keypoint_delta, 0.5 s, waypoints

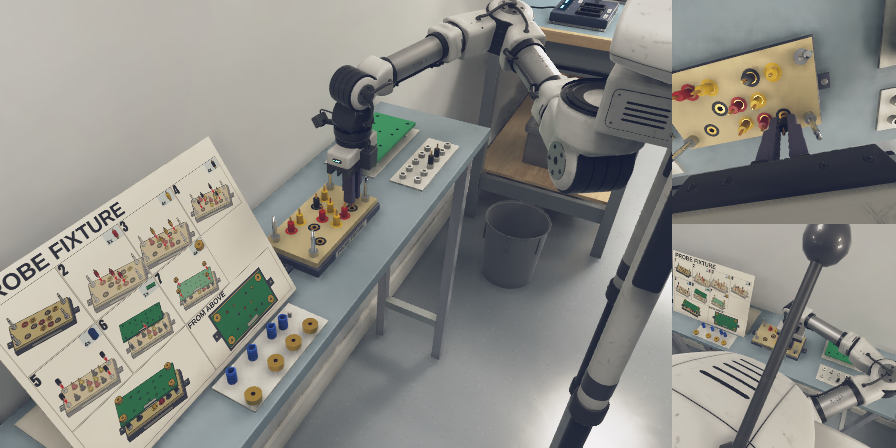R 24 651 931, 0 100 0, 51 0 86, 12. Base. Camera 710, -1 61 79, 100 1 0

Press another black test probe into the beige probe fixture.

R499505500506499510494500490 B500500500
